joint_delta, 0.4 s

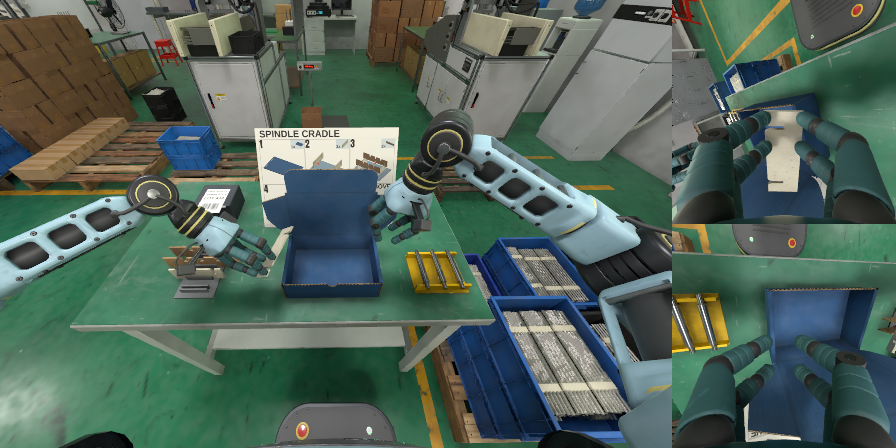R joints 74 42 -61 108 -91 98 152, 455 -110 183, 3 24 -97, -2 97 24, 22, tips 19 -19 131, 19 19 131, -19 19 131, -19 -19 131. L joints 64 71 -67 115 -62 71 106, 399 162 140, -12 -65 -75, 31 69 -65, 25, tips 19 20 130, 19 -21 131, -19 -21 130, -19 20 130. Torso joints 652. Base. Head 0 47. Camera 133 1 551, 68 0 -73, 0 -100 0

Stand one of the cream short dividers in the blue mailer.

R500434503481493458539501t500499500i500500500m500500500r500500500 L409511515491657383412485t500490497i500516494m500516495r500483494 B500500500
